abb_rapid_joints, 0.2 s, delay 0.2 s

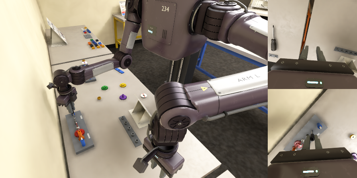R joints 17 0 -5 78 15 -95 38, 539 -212 103, 0 0 -100, -75 -66 0, 15. L joints 87 69 -102 105 -75 -5 125, 430 344 211, 0 0 -100, 0 -100 0, 28. Torso joints 880. Base. Camera 630 475 699, -49 -63 -60, -79 61 0
T_ROB_R: MoveAbsJ [17.0,-0.1,-4.8,78.4,15.4,-95.3,37.9], vmax, fine, tool0;
T_ROB_R: g_MoveTo 14.6;
T_ROB_L: MoveAbsJ [86.6,68.9,-102.2,105.0,-75.2,-5.3,125.4], vmax, fine, tool0;
T_ROB_L: g_MoveTo 27.8;
Set_torso [880.1];
Set_base [0.0,0.0,0.0];

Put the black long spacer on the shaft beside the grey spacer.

T_ROB_R: MoveAbsJ [17.0,-0.2,-4.5,77.7,15.3,-94.6,37.8], vmax, fine, tool0;
T_ROB_R: g_MoveTo 0.0;
Set_base [0.0,-0.1,0.0];
